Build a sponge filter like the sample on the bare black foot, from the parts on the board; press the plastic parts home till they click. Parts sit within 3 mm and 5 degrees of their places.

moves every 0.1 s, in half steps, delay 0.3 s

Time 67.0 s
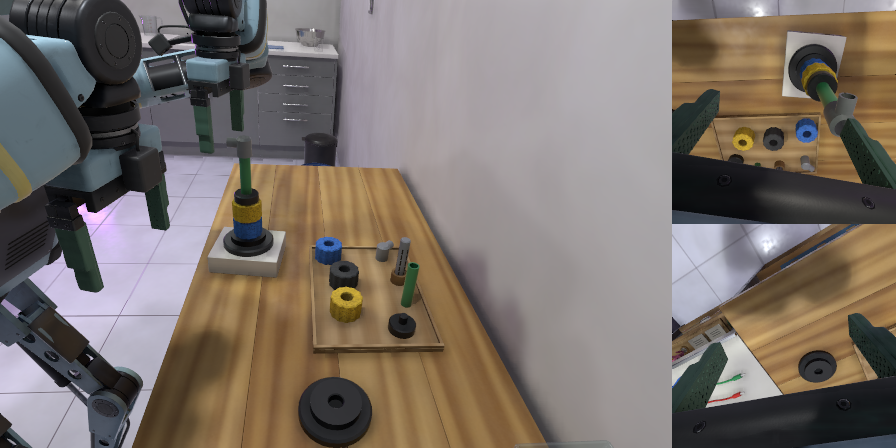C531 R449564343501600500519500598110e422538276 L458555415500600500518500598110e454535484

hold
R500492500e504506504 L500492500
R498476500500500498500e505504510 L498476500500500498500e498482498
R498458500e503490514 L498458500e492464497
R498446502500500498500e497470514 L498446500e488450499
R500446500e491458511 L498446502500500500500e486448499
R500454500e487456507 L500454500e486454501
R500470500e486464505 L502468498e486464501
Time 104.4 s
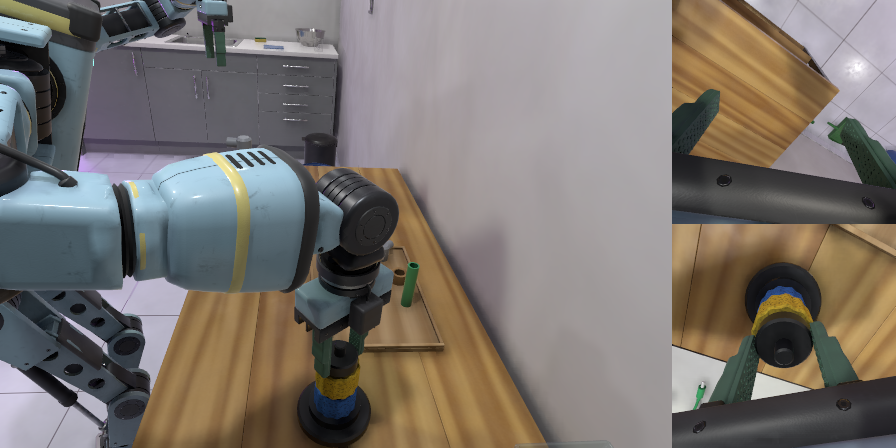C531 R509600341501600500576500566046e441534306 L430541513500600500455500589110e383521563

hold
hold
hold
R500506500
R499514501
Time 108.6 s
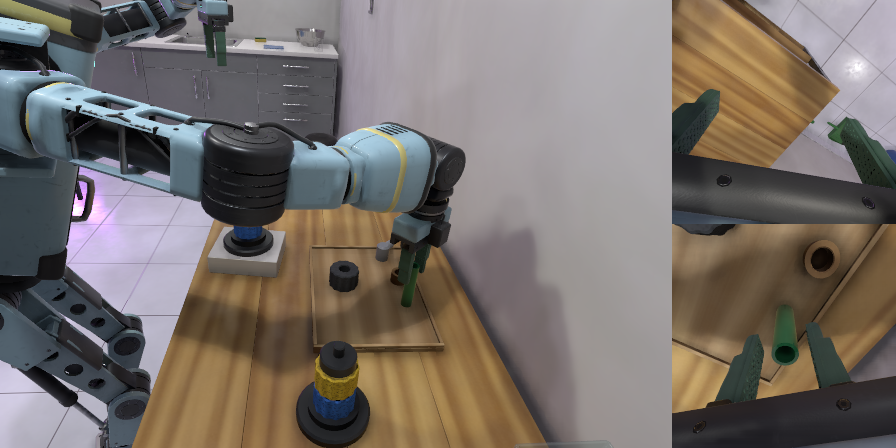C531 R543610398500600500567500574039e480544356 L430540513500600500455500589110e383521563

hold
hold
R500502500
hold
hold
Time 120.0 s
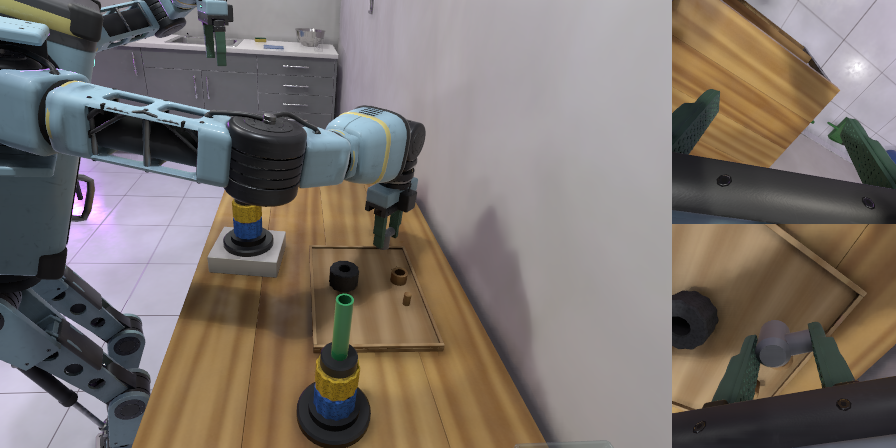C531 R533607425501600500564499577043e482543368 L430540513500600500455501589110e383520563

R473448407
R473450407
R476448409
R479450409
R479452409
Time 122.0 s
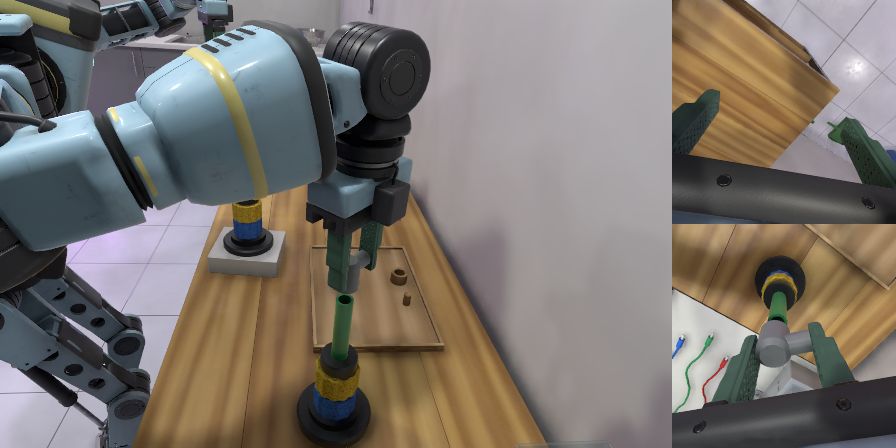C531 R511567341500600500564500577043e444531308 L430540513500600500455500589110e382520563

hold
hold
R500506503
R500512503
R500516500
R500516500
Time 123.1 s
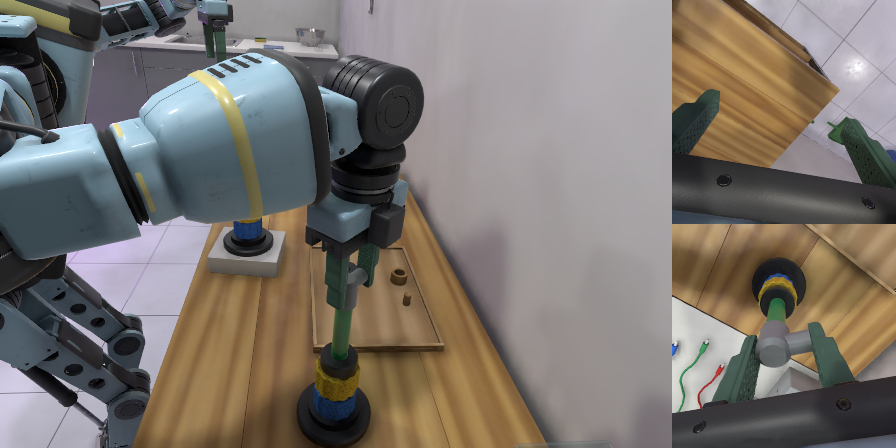C531 R511574342500600500564500577043e443532307 L430540513500600500455500589110e382520563

R501520501
R501512499
R500500500
R500492500
R500486500
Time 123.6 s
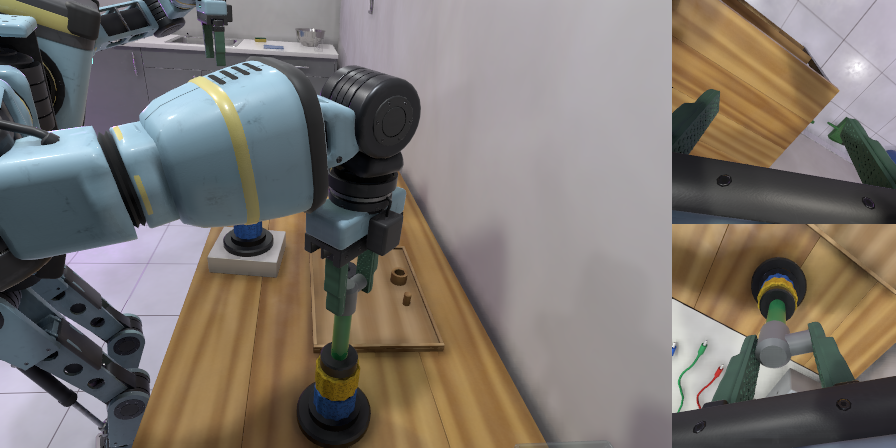C531 R511576342501600499564500577043e443532307 L430541513500600500455501589110e382520563

R500484500
hold
hold
hold
R499506501
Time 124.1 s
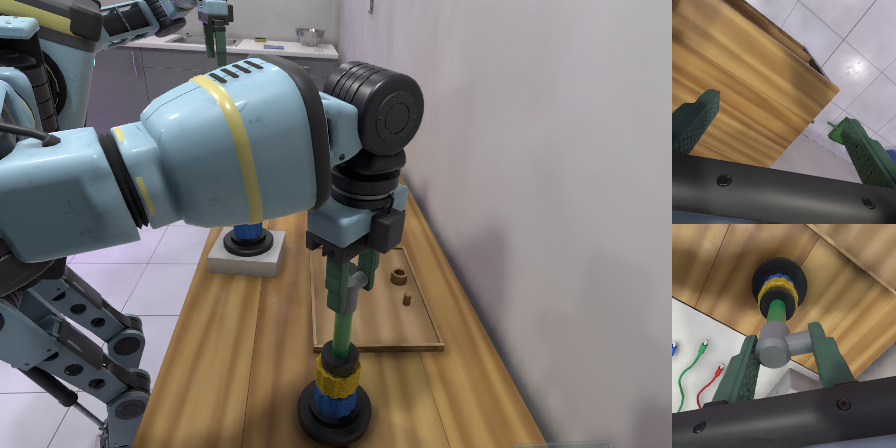C531 R511574342501600500564500577043e443532307 L430540513500600500455500589110e382520563

R499514501
hold
R499504499499500501519
hold
hold
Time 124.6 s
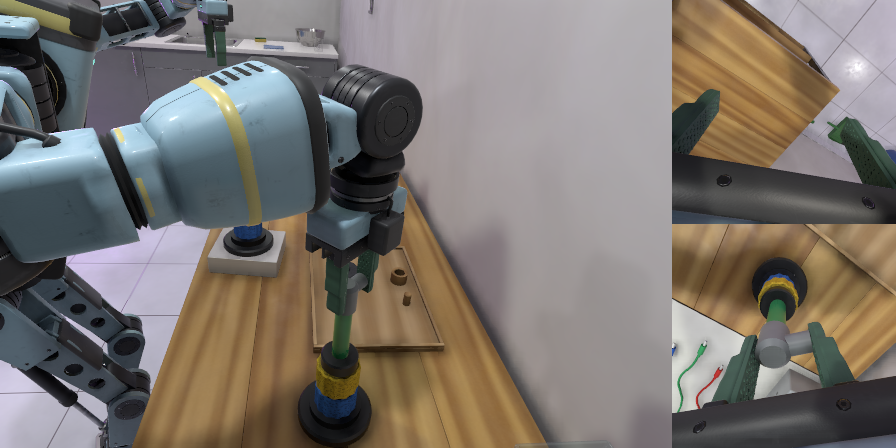C531 R511576342501600500564499577043e443532307 L430540513500600500455500589110e382520563

hold
R500498500
R500484500
R500468500
R490462502
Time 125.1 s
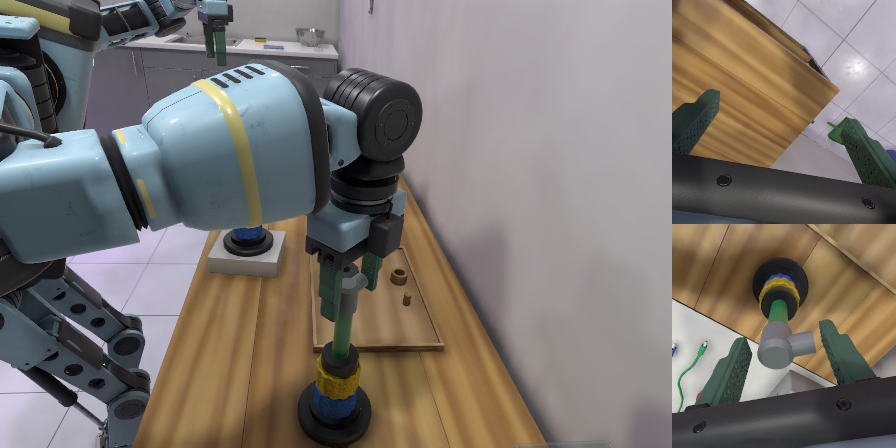C531 R511576342500600499564500577062e443532307 L430540513500600500455500589110e382520563

R475464507500500500540
R450468517500500500540
R428474524500502500538
R415482526e458504476
R414488525501500501500e458510478
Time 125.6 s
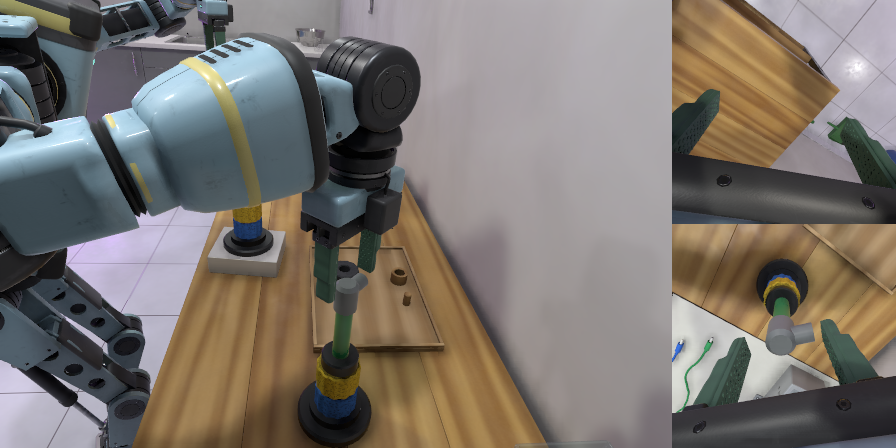C531 R508569343501600499564500577072e442531307 L430540513500600500455500589110e382520563

R421494526
R432498525
R451500518
R469498510
hold
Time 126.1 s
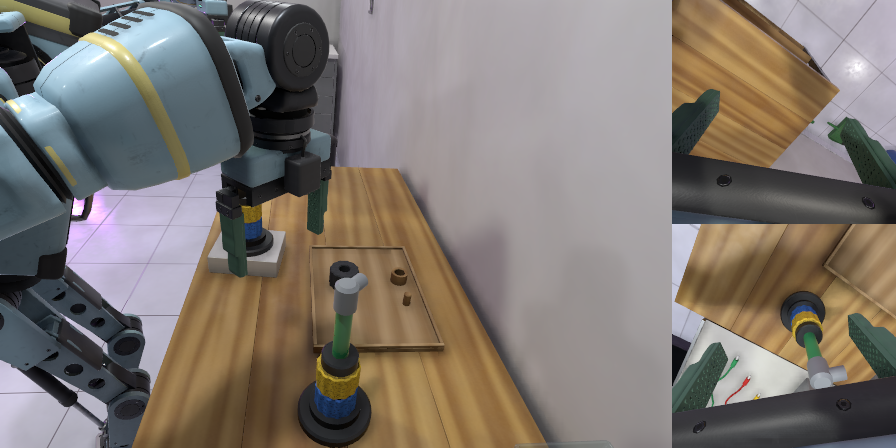C531 R487564349501600500564500577110e431532301 L430540513500600500455500589110e382520563

R496500502
hold
hold
hold
hold
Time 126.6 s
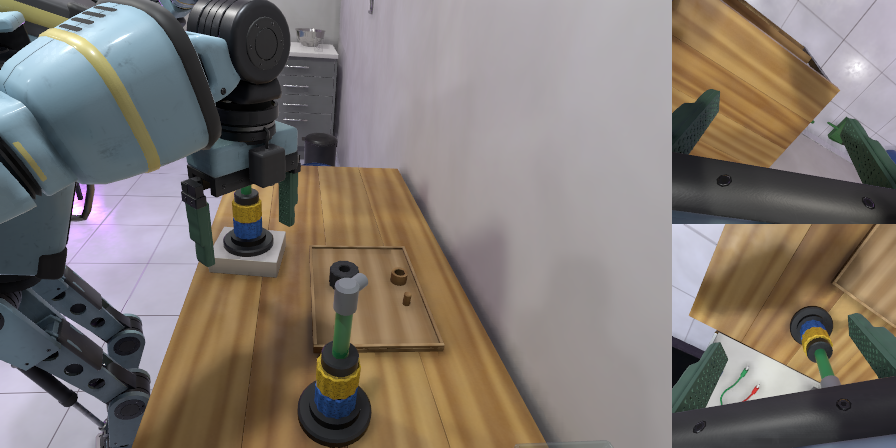C531 R480564352500600500564500577110e428533300 L430540513500600500455500589110e382520563

hold
hold
hold
hold
hold
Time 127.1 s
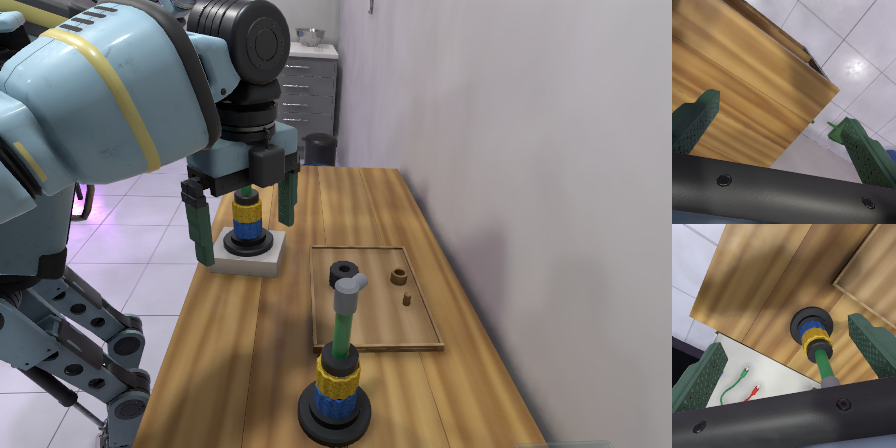C531 R480564352500600500564500577110e428533300 L430540513500600500455500589110e382520563

hold
hold
hold
hold
hold
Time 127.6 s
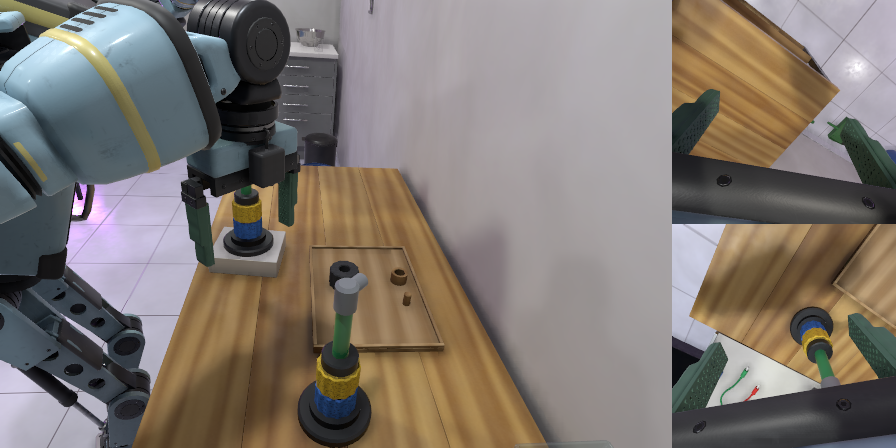C531 R480564352500600500564500577110e428533300 L430540513500600500455500589110e382520563

done
